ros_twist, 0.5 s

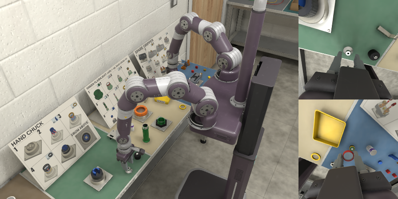R 437 -308 96, -1 -1 -100, 62 -79 0, 35. L 367 394 54, -1 -1 -100, 0 -100 1, 40. Base. Camera -197 1077 1221, 39 -66 -64, -88 -48 -5

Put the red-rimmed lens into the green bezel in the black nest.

right_twist: {linear: {x: -0.049, y: 0.222, z: 0.001}, angular: {x: -0.02, y: 0.00, z: -0.46}}
right_gripper: {position: 0.033}
left_twist: {linear: {x: 0.000, y: 0.001, z: 0.000}, angular: {x: 0.00, y: 0.00, z: 0.00}}
left_gripper: {position: 0.040}
cmd_vel: {linear: {x: 0.000, y: 0.000}, angular: {z: 0.000}}
